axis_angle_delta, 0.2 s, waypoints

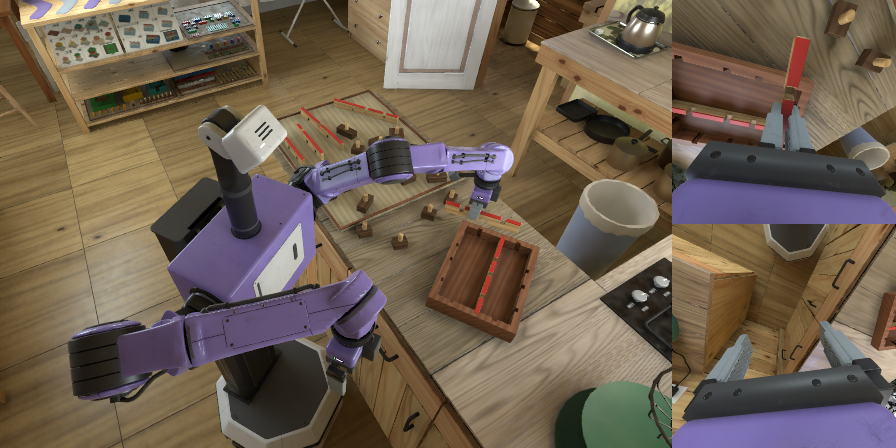R 392 -162 336, 0 0 -100, 0 100 0, 94. L 487 486 156, 0 0 -100, -5 100 0, 11. Base. Camera 513 -449 1067, -31 58 -75, 89 46 0

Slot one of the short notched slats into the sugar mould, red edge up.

right position: 0.0 0.1 0.0; rotation: -0.97 -0.23 0.00 0.1
left position: -0.1 0.2 0.0; rotation: -0.54 -0.78 -0.33 0.3; gripper: 0.0
base: 0.0 0.0 -4.5
